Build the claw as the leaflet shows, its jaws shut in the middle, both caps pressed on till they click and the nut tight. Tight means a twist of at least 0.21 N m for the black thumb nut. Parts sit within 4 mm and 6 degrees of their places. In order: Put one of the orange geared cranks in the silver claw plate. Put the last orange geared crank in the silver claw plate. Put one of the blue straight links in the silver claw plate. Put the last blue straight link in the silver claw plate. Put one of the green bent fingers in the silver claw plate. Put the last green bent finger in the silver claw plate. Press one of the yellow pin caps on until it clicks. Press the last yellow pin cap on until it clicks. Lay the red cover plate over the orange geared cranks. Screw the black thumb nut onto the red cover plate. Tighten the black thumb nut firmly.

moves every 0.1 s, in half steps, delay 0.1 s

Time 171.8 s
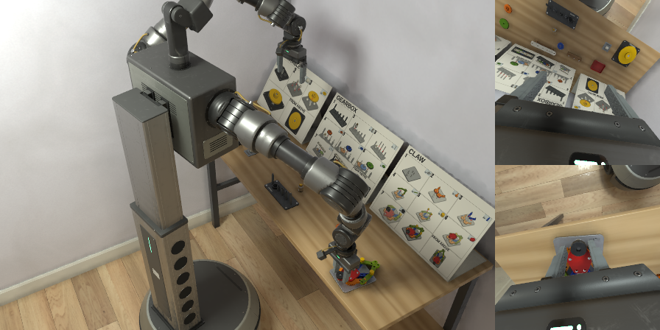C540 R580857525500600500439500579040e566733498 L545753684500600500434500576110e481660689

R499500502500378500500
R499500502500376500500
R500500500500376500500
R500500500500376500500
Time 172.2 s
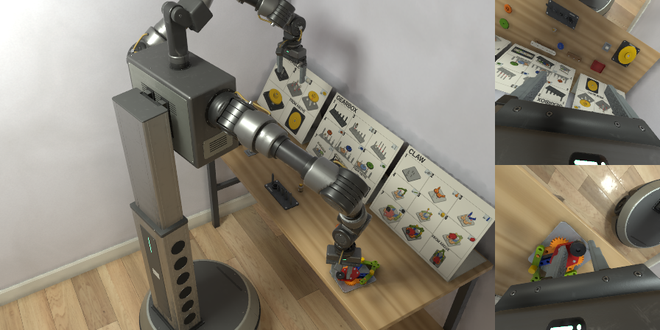C540 R580857525500600500400500504040e567733498 L545753684500600500434500576110e481660689

R500500500500376500500
R500500500500378500500e507496504
R500500500500376500500
R502498501500378500500
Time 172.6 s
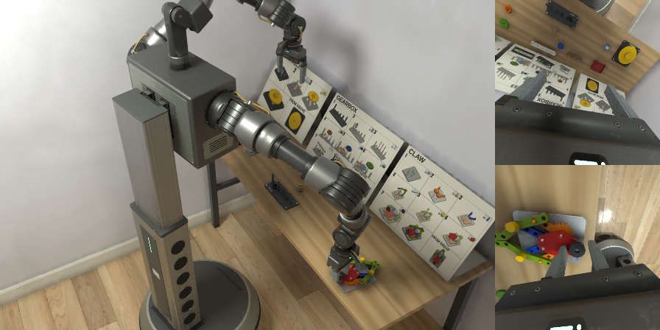C540 R580858525500600500432500426040e567732498 L545753684500600500434500576110e481660689

R498498499500378500500
R500500500500376500500
R500500500500376500500
R500500500500376500500
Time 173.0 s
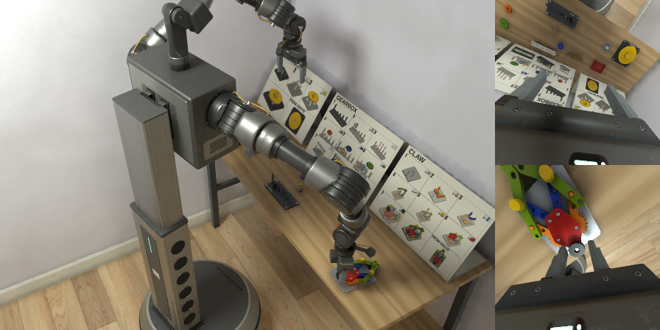C540 R580857525500600500512500401040e567732499 L545753684500600500434500576110e481661689

R500500500500376500500
R500500500500376500500
R499500502500378500500
R499500502502376501500e504496505
